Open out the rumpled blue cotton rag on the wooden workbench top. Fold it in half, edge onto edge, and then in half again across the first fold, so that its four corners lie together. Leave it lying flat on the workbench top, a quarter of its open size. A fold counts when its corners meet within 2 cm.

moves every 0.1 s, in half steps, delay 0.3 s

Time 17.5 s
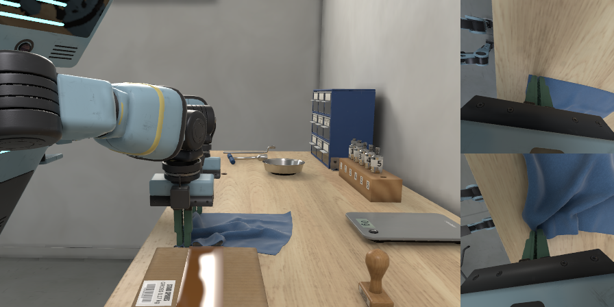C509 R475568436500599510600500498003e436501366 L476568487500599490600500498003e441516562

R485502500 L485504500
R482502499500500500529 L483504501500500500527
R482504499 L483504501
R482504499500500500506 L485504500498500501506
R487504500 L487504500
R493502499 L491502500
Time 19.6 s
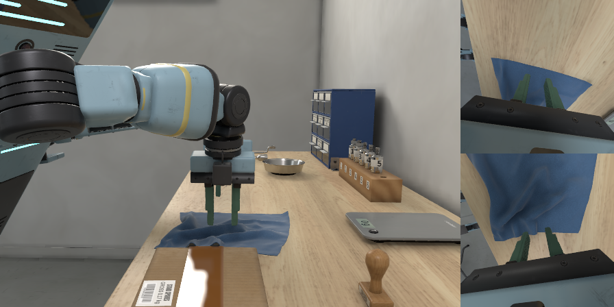C509 R494557434499599511600501498033e440500375 L495557488499599489600501498030e445512551

hold
hold
hold
hold
hold
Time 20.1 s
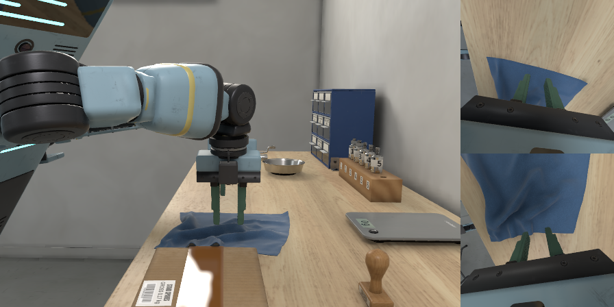C509 R496557434500599510600500498032e440500376 L497557488499599489600501498030e445512550

R492504502500500500510 L486504498
R484508503500500500530 L469508494
R471514504 L446514492
R459518508500500500533 L429520489e486502537
R457524507 L424524488
R463528506 L431526488500502500500
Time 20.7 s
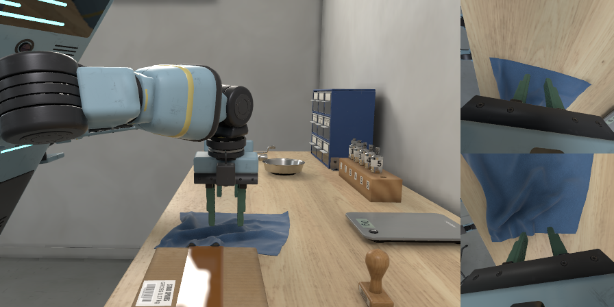C509 R494558435500599510600500498048e440500375 L494558487499599489600501498030e445512552

R476534505e498506490 L452534491
R488536503e500508496 L476536496500500500500
R496528502e502508499 L491528500
R498518501 L498518501
R500508500 L500508500
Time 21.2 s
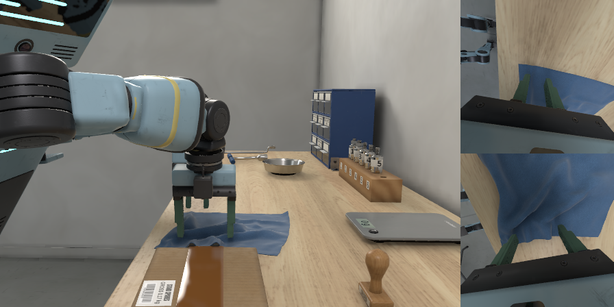C509 R485565436500599510600500498081e438501370 L476564485500599490600500497030e442515560

hold
hold
R500508500501500502500 L500508500501500502500
L500508500500500504500
hold
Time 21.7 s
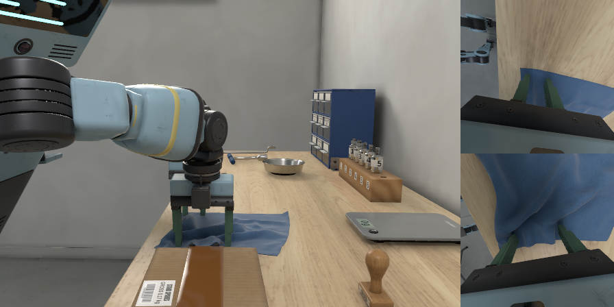C509 R484568437500599510600500498081e439502370 L475568485500599489600500498029e442516560

hold
hold
R502508499501500502505 L500510500500500500500
R505508496
R510510493500500500506
R515510489
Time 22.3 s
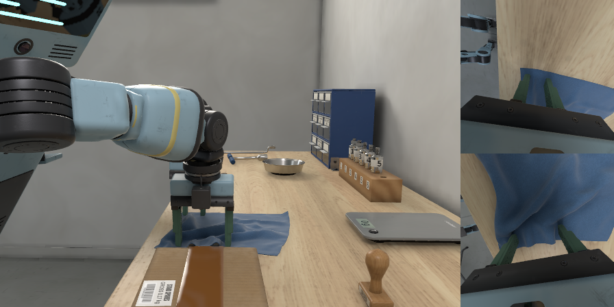C509 R484568437500599511600500498081e439502370 L475568485499599489600501498030e442516560

R515510489498500501505
R517510488
R515508489500500500505
R515508489
R515510489500500500504
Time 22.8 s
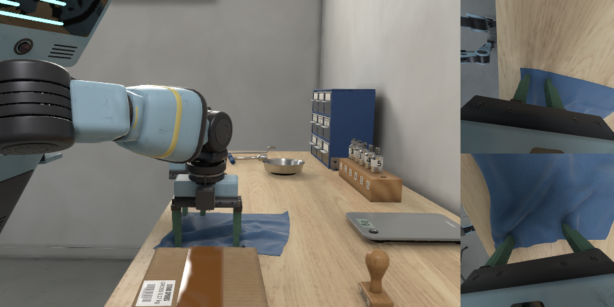C509 R486568435500599511600500498096e439503370 L475568485499599489600500498030e442516560

R515510489
R517508488498500501506
R517508488
R513510490
R510508493
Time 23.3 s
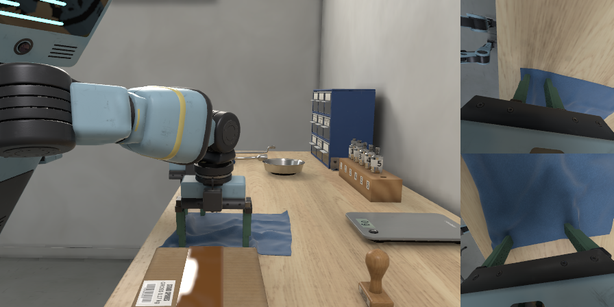C509 R490568433500599511600500498105e439504370 L475568485499599489600500498030e442516560

L500508500
R504498498 L501498502
R501486497500500500490 L503488501
R504472498 L513474500500500500500
R504464500500500500473 L524464500
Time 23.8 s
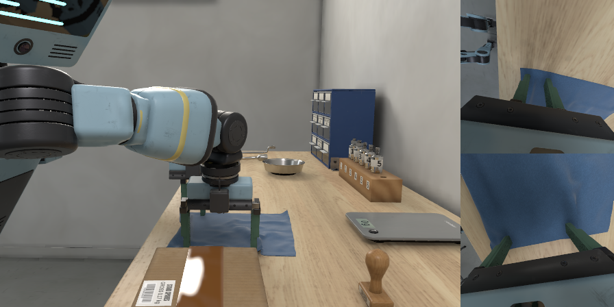C509 R492568431500599510600500498110e439504371 L475568485499599489600501498030e442516560

R508470503 L539470500
R511482504500500500472 L551482501
R512486503 L558486502502500499500
R512486503500500500473 L557486500e511488466
R511486504 L557486500e510486465
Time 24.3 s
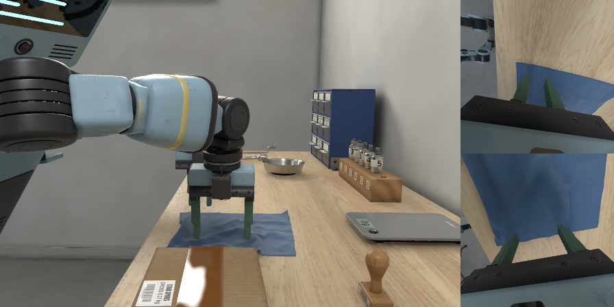C509 R493562431500599510600500498079e439502371 L479562485499599489600501498030e443514558

R510488502500500500487 L553488500
R510492502 L542492501
R507496501 L526496499
L513498500
hold
